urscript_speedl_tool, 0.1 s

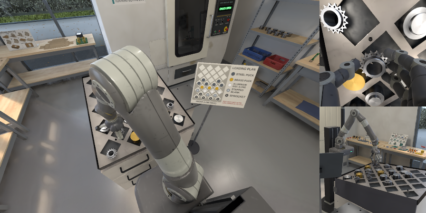R -274 701 411, -6 99 11, -45 -13 89, 61, tips 0 -40 175, 30 31 177, 0 44 178, -30 32 177. Base. Head -27 48. Camera 798, 0 74 67, 100 0 0

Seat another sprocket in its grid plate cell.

speedl(in_tool([0.002, -0.007, 0.124, 0.00, 0.00, 0.00]), a=5)
rq_move(178)
set_thumb([0.000, 0.000, 0.000])
set_index([0.000, 0.000, 0.000])
set_middle([0.000, 0.000, 0.000])
set_ring([0.000, 0.000, 0.000])
set_base([0.000, 0.000, 0.00])
set_head([0.00, 0.00])
